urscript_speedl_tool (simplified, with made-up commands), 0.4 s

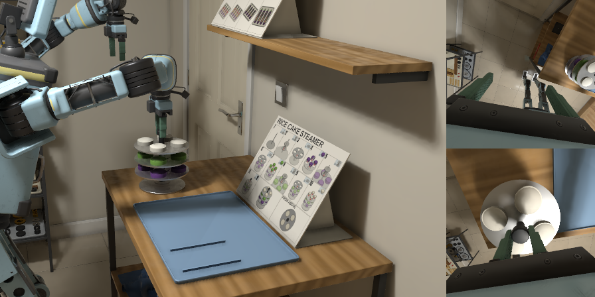R -200 527 1732, 0 100 0, 41 0 -91, 32. L -409 321 2088, 0 100 0, 48 0 -88, 110. Base. Camera 725, 1 32 95, 100 -2 0

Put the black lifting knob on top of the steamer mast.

right: speedl(in_tool([0.002, -0.002, 0.000, 0.01, -0.01, 2.00]), a=5)
right: rq_move(194)
left: speedl(in_tool([0.000, 0.000, 0.000, 0.00, 0.00, 0.00]), a=5)
left: rq_move(0)
set_base([0.000, 0.000, 0.000])
